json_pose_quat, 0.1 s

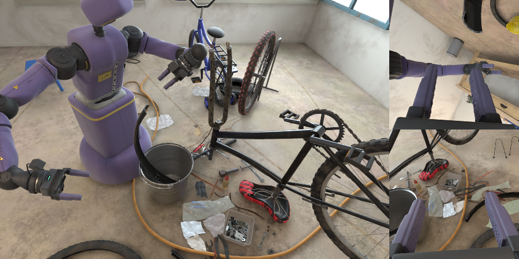R 473 -370 590, 72 64 -26, 67 -75 0, 68. L 393 74 708, -43 -67 -60, 90 -25 -37, 36. Camera 941 -456 1158, -43 59 -68, 79 61 3
{"right": {"position": [0.473, -0.370, 0.590], "rotation": [0.216, -0.741, -0.284, -0.570], "gripper": 0.068}, "left": {"position": [0.393, 0.074, 0.708], "rotation": [0.115, 0.663, 0.601, -0.432], "gripper": 0.036}}

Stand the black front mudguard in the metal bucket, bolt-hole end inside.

{"done": true}
